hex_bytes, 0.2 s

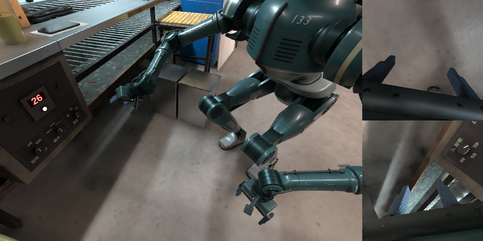R -270 473 622, -71 63 32, -68 -50 -53, 55. L 288 696 252, 0 100 0, -51 0 86, 110. Camera 935, 2 68 73, 100 -3 0

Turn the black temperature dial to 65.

82E8F88827297CD6BB7F8800800800800800800000
